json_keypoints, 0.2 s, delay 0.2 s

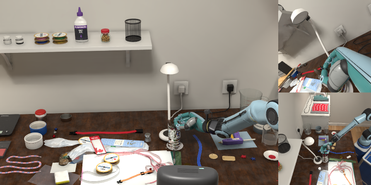R 407 695 127, -63 72 -29, 75 66 0, 0, tips 20 44 128, 22 66 130, 8 54 75, -12 51 67, -26 49 60. Camera -921 -327 1130, 65 61 -44, 68 -73 -1
{"arm": {"points": [483.0, 608.1, 162.3, 399.9, 688.0, 127.4, 415.0, 701.1, 127.3], "thumb": [20.4, 43.8, 128.1], "index": [22.3, 65.7, 130.1], "middle": [7.8, 53.6, 75.0], "ring": [-11.9, 50.7, 67.1], "little": [-25.9, 49.3, 60.5]}}

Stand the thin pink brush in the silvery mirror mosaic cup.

{"arm": {"points": [511.2, 575.9, 200.9, 421.4, 650.0, 166.3, 449.8, 674.8, 166.2], "thumb": [20.4, 29.7, 128.1], "index": [20.6, 81.5, 129.1], "middle": [7.8, 52.5, 86.7], "ring": [-11.8, 48.5, 72.9], "little": [-26.1, 47.7, 66.9]}}
